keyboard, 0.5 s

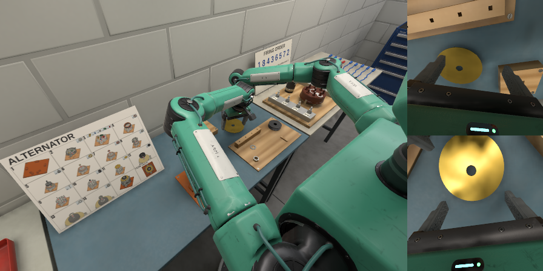R 170 665 827, 0 99 -16, -100 0 0, 106. L 156 638 709, -6 99 12, -94 -1 -34, 106. Base. Camera 700, 1 71 70, 100 -1 0

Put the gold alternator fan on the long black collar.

L> d12 f23 w16 i1 e17
